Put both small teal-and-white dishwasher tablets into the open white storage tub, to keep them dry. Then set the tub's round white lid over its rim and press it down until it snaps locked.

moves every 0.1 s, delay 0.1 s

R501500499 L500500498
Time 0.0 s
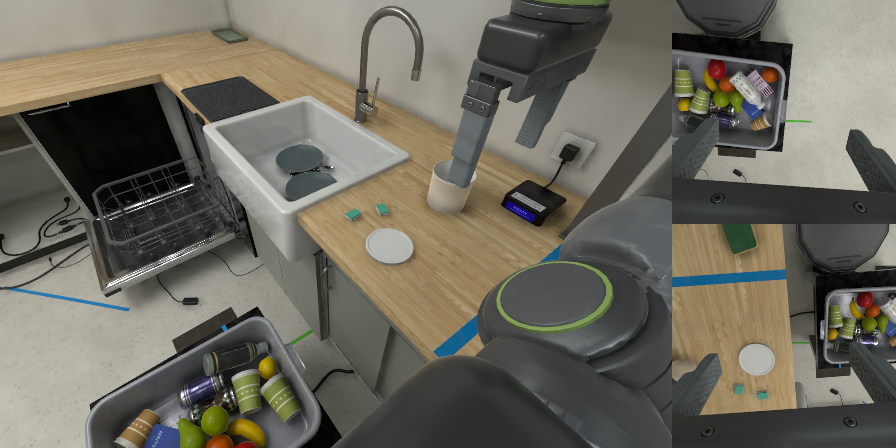C544 R542546321500600500420500440110e607524322 L398582232500600500420500440110e405482174

R500500499
R498500502500503501500
R495501507501507503500
R491503513501511504500e496508510
R487504519501516506500e493514516
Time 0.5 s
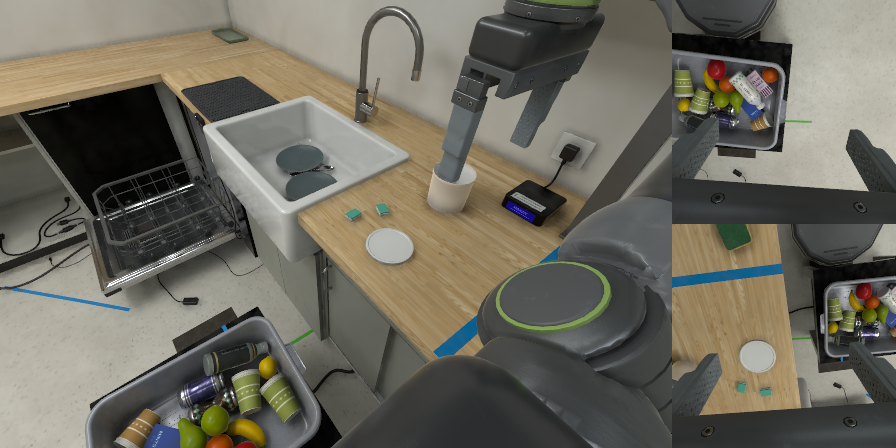C544 R540547324496600501415497448110e606526324 L398582232500600500420500440110e405482174

R483506525500521508500e492517517
R480508530499525510500e491520517
R478510535499530511500e490524519
R477513539498534512500
R476516542496537512500
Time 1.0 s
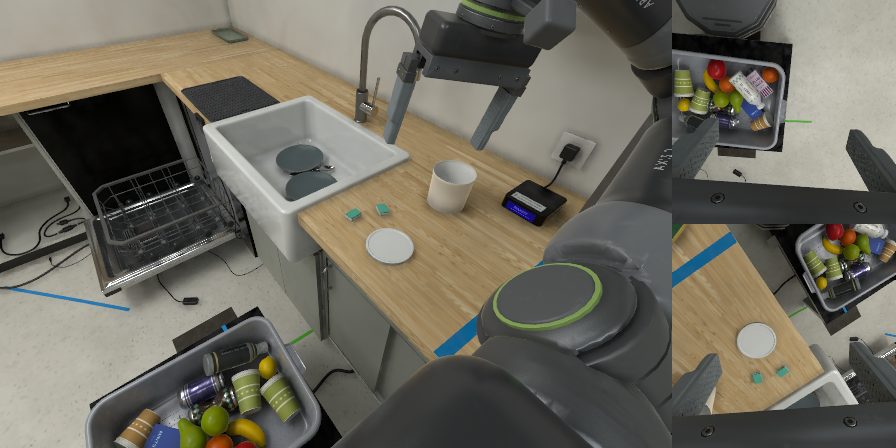C544 R528553342479598504402479497110e602537333 L398582231500600500420500440110e405482174

R477520545494540513500
R477525548493542514500
R480530549491544513500
R483535548490545513500
R486540547489546512500
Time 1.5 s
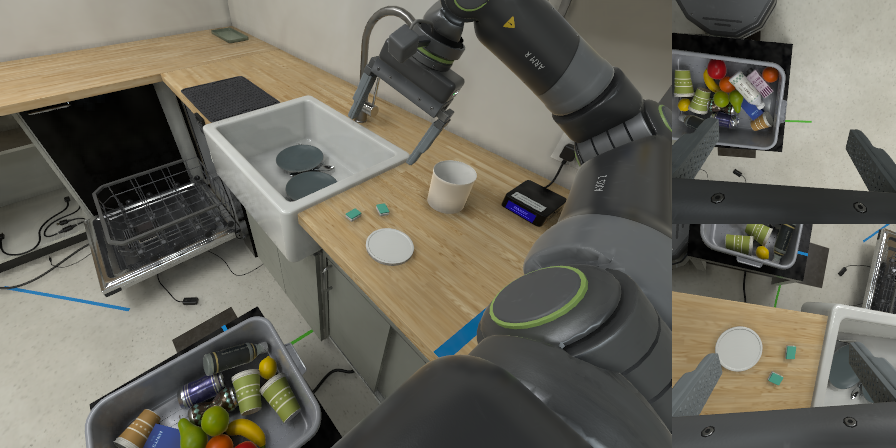C544 R516568369463592513439465571110e594558341 L398582231500600500420500440110e405482173

R490543544488545511500
R493547540488544511500
R497549535489542509500
R501550530490540508500
R503549524490537507500
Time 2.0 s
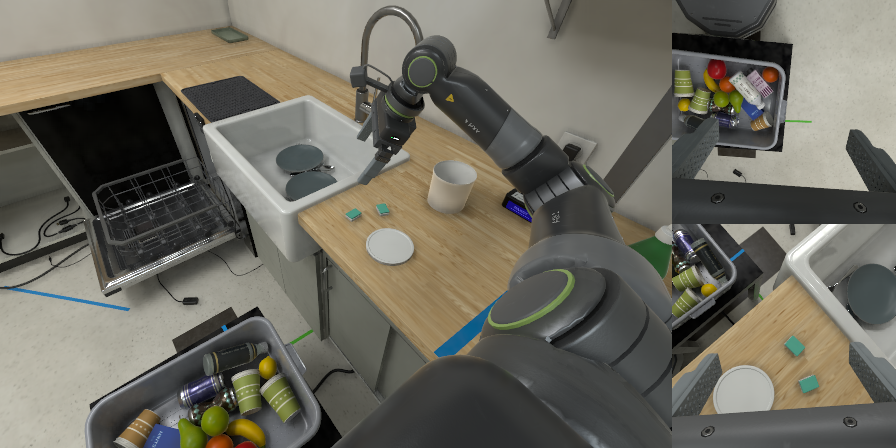C544 R513594391461589524517482597110e587581340 L398582231500600500420500440110e405482173

R505546518491533506500
R505542514493529504500
R505537510494524503500
R505529506495519503500
R505521504497514502500
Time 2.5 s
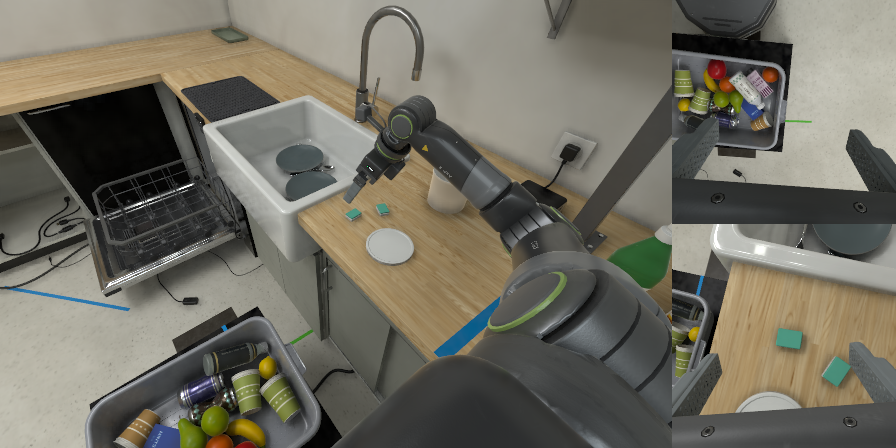C544 R516617399467590529564498577110e583595336 L398582231500600500420500440110e405482173

R503514502499509501500
R501506499500504500500
R500501498500501500500
hold
hold
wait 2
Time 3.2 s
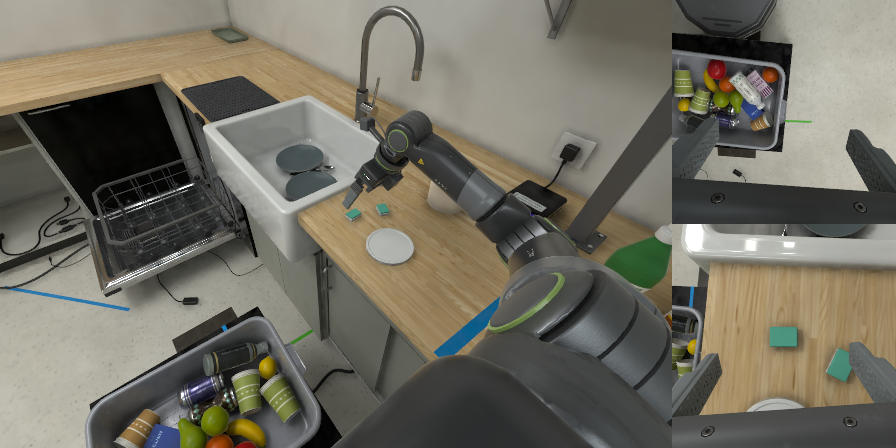C544 R516621399469590531570500571110e582597334 L398582231500600500420500440110e405482173

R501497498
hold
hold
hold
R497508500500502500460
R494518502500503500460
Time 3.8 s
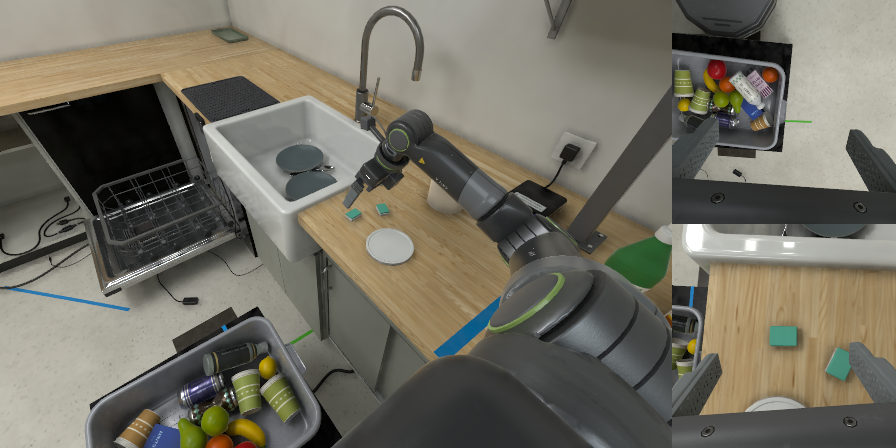C544 R516621399469590531570500571110e582598334 L398582231500600500420500440110e405482173

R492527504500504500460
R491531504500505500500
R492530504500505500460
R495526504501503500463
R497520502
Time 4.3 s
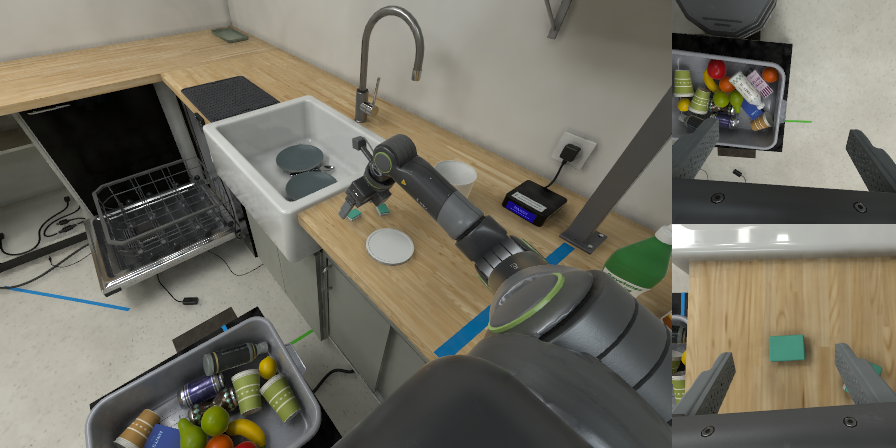C544 R512636402471590533576500565072e573609330 L398582231500600500420500440110e405482173

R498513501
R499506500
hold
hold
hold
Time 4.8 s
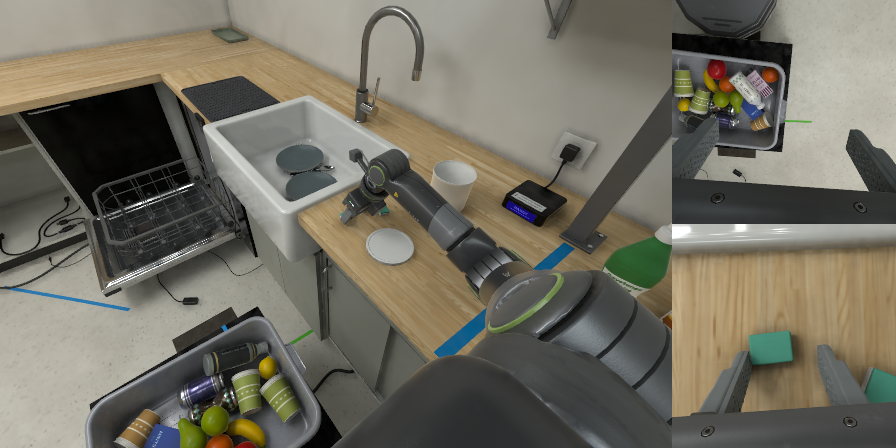C544 R511642403471590534576500565056e571611329 L398582231500600500420500440110e405482173

R501490500
R500481500
R497473499500502500500
R494473499500503500500
R493490499
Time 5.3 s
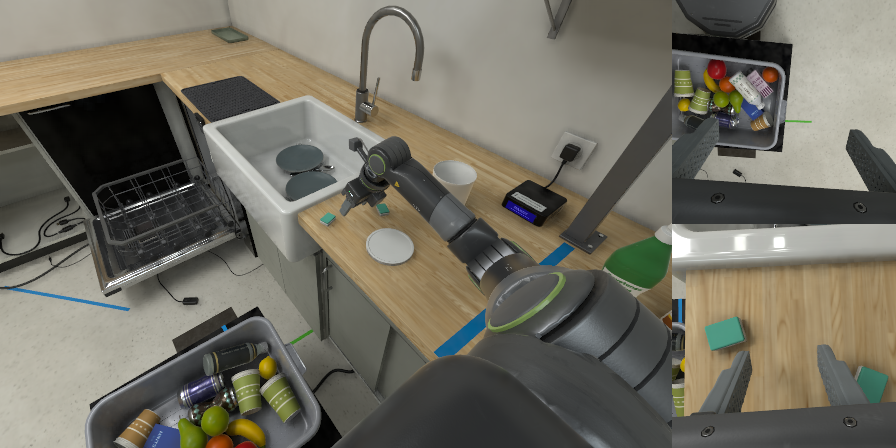C544 R510632403472590534577500563056e571607333 L398582231500600500420500440110e405482173

R495509500
R497518501
R498518501500501500500
R499517500
R499514500
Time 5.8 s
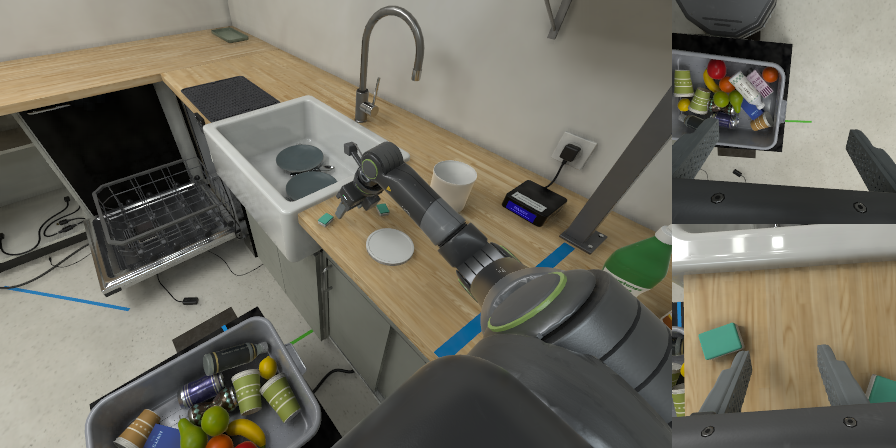C544 R508640404473590534578500562056e567611330 L398582231500600500420500440110e405482173

R500508499
R500502499
hold
hold
R500489499
R498479499500499500500
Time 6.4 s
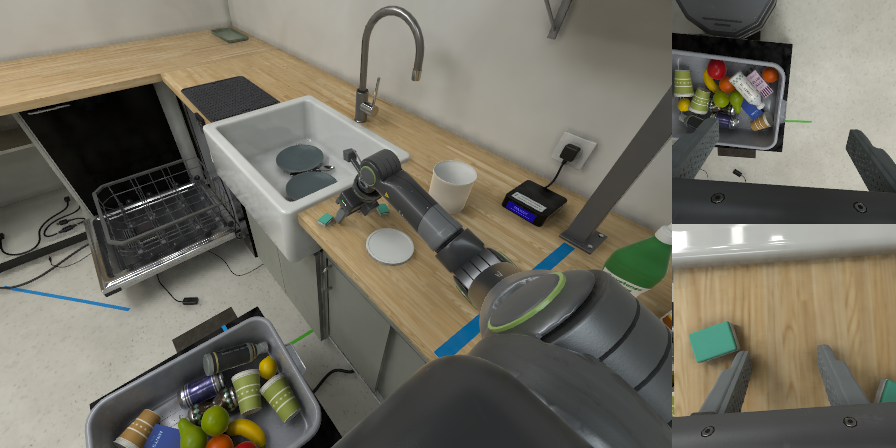C544 R508642404473590534578500562056e567612330 L398582231500600500420500440110e405482173

R490475495500494500500
R481477490500489500500
R473482488500485500500
R471490487500484500500
R478502491500489500500
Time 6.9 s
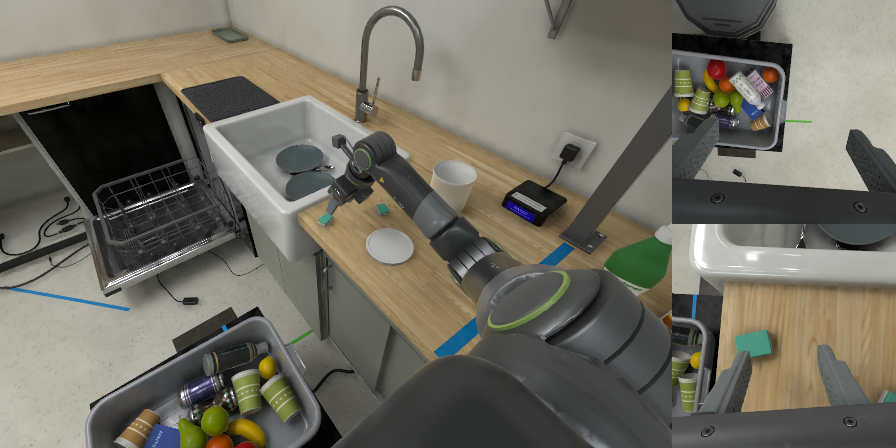C544 R498631400467590529566500575056e561610334 L398582231500600500420500440110e405482173

R489512496500495500500
R496517498
R499518499
R500517500
R500514499
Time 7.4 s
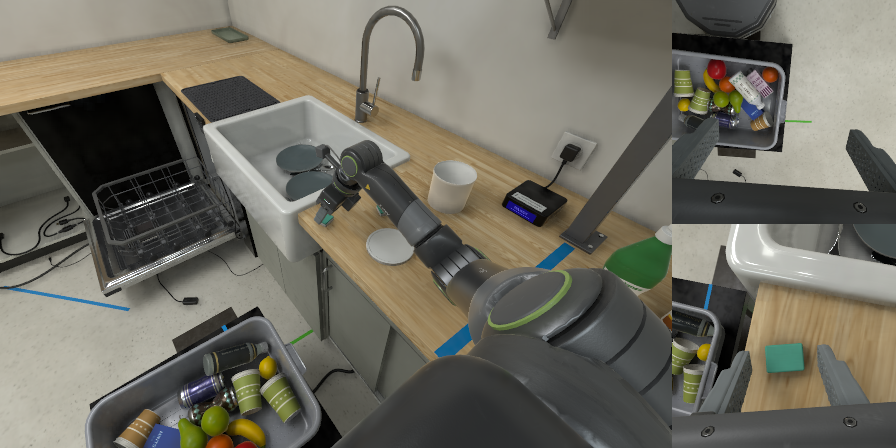C544 R493639399465590526560500580056e557614331 L398582231500600500420500440110e405482173

R500508498
hold
hold
hold
R501499500500500500460
R500499500500500500460
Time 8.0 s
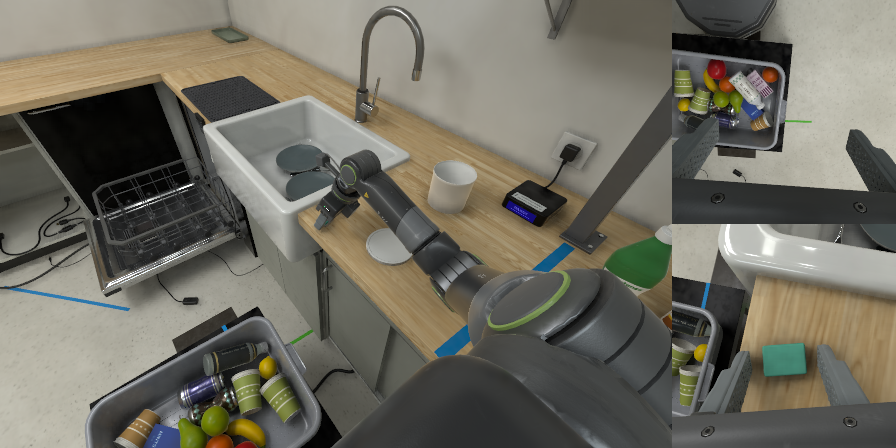C544 R493642399465590526560500580056e557615330 L398582231500600500420500440110e405482173

R500499499500500500460
hold
R501499499500500500460
hold
R502494500500501500500
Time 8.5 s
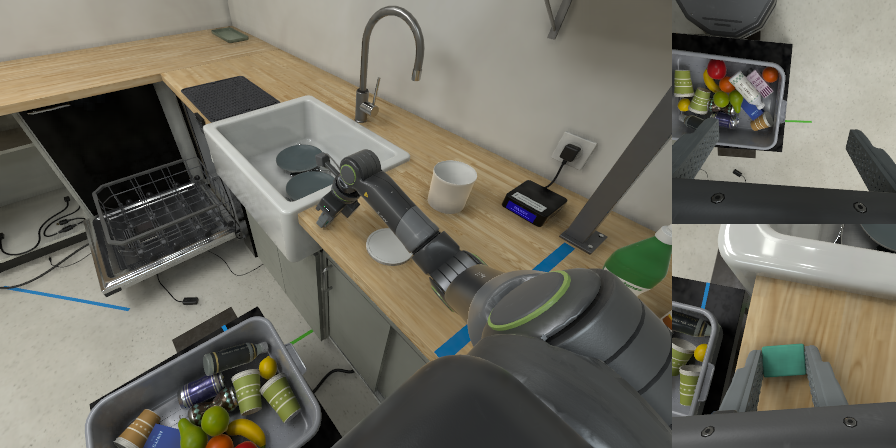C544 R493642399465590526560500580035e557615330 L398582231500600500420500440110e405482173

R504484500499503499500
R508471502498505499500
R514461503497508498500
R522456504496510498500
R529458505496512498500
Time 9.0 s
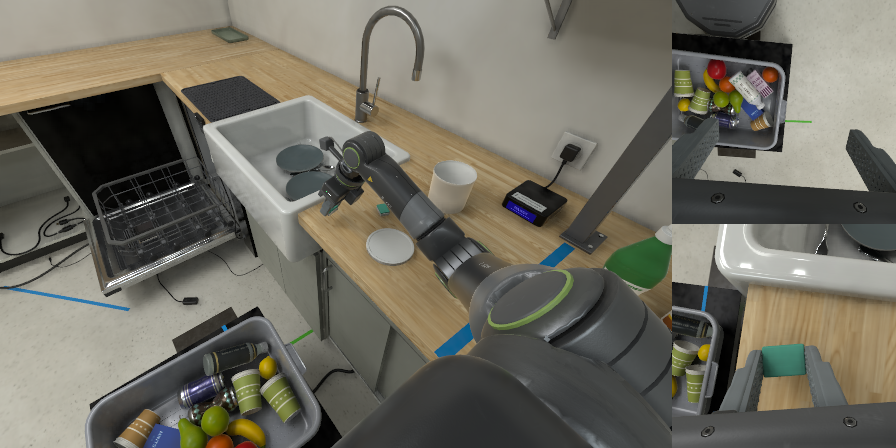C544 R498628400470592526568501574035e561606337 L398582231500600500420500440110e405482173

R535464508495512497500
R540473511495512497500
R545482513496512497500
R548490512496511497500
R550495512496511497500
